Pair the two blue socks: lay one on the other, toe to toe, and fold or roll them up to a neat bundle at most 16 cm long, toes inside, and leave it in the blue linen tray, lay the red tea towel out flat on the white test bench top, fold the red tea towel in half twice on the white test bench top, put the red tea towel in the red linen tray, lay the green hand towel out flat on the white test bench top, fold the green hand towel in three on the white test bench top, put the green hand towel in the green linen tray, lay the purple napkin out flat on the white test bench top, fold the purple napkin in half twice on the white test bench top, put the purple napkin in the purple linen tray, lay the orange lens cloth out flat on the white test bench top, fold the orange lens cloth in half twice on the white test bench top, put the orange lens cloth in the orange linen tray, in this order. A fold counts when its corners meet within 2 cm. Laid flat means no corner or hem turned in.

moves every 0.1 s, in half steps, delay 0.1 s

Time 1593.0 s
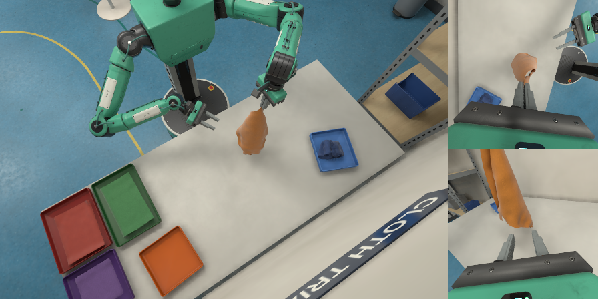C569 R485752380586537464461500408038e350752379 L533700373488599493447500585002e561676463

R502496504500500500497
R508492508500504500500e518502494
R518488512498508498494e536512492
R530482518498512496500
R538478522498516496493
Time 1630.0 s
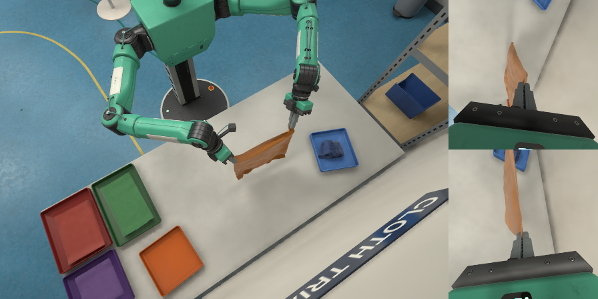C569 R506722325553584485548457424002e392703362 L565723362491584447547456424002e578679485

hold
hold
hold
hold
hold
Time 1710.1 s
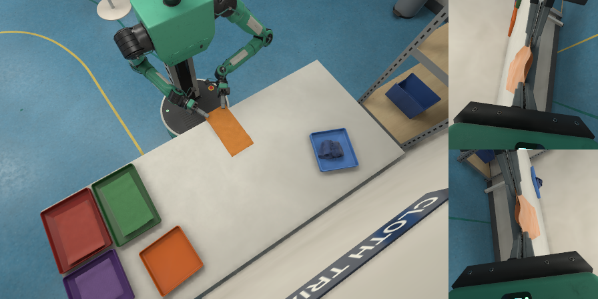C569 R471802417585524453514404476002e357794507 L492802430505525403485596524002e554786550

hold
hold
hold
R502490496504496502500 L502488496502500502500
R506478492508494504500e536510504 L506478492506500504500
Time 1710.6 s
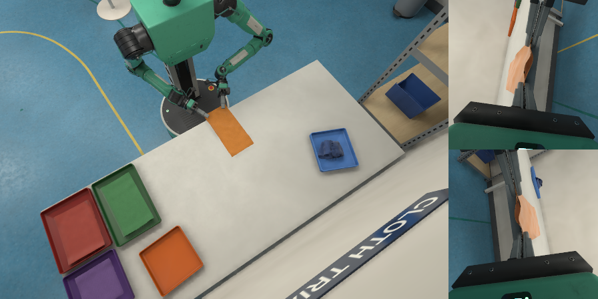C569 R471802417585524453514404476002e355794505 L492802430505525403485596524002e554786550

R510468484514492506500e556518500 L512468484512500508500
R514464478520490508500 L516464478518500510500
R518466474522492510500 L518466472522500512500
R520468472524492510500 L518470470524500514500
R520470472526494512500 L518470470524500516500
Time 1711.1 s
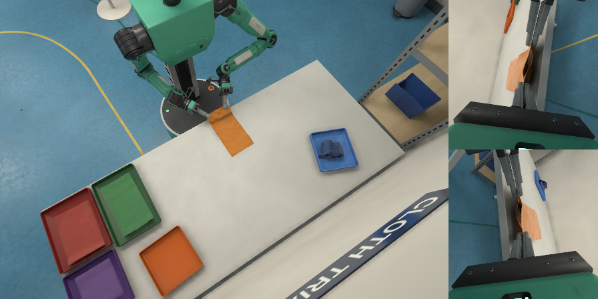C569 R475794412586537465523410463002e374802498 L496793425502539408477590537002e561781538

R518474472526494512500e560532416 L518472472524500516500
R516476474524496514500e554526412 L514476474524500514500
R514478474524498516500e564520420 L512478476524500514500
R514478476524500516500e572514424 L512478478524500516500
R516480476524500516500e556510412 L514480478524500516500
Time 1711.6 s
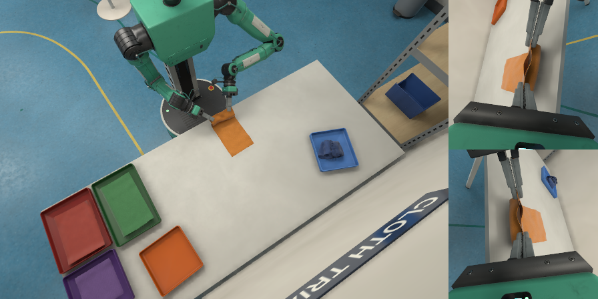C569 R480787404581554478535425444002e391808478 L501787417496558419465575556002e569774524

R516480476524500516500e540506396 L514480476526500514500
R514480476524500516500e530502390 L514480476526500514500
R512480476524500516500e528496392 L512480476524500516500
R514480478522500516500e526490396 L512482476524500516500
R516482478522500516500e524484398 L514484476524500514500
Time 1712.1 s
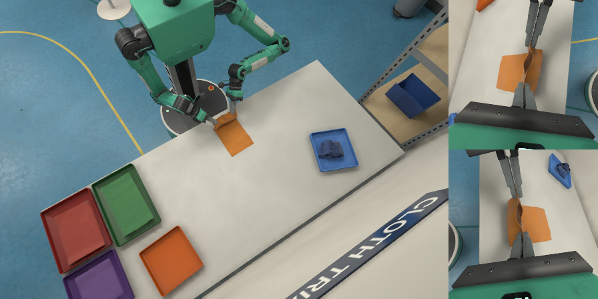C569 R484782398572569492545445430002e400808450 L505782411486574434455555571002e573766511

R514484476522502516500e524480402 L516486478524500514500
R514486476524502516500e522474408 L516488478524500516500
R514490478522500518500e520470416 L514490478524500516500
R514492478522500518500e518468420 L514490476524500514500
R512492478522500518500e516466424 L516490476522500514500
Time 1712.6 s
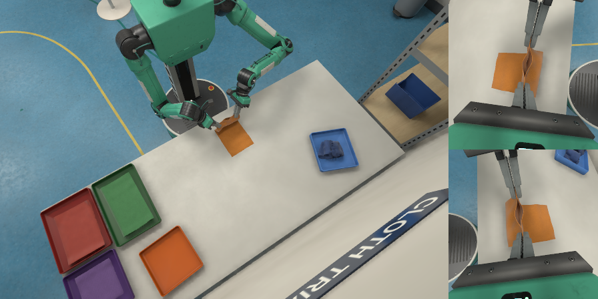C569 R489779391560580506551468420002e405801426 L509779404475584452449531580002e574761502

R514492476522500518500e516464428 L514492478522500514500
R514492476522502518500e514462430 L514494478524500514500
R514494476522502518500e514462434 L516492476524500516500
R514494474522500516500e514458438 L516494474524500516500
R516496474522500516500e514456442 L516498474524500514500
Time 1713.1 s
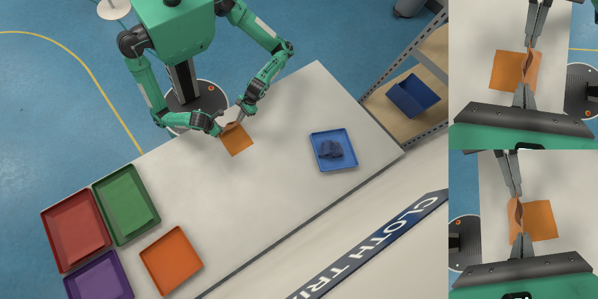C569 R493778385547586521553492416002e409793411 L513778398464588469447508584002e573758494

R516502474522500518500e512456444 L516504474524500514500
R518508470522500518500e512454448 L520508470524500514500
R520512468522500516500e514452450 L522510468522500514500
R520512468522500516500e516450454 L520512466522500514500
R520514468522500516500e520448456 L520514468524498514500
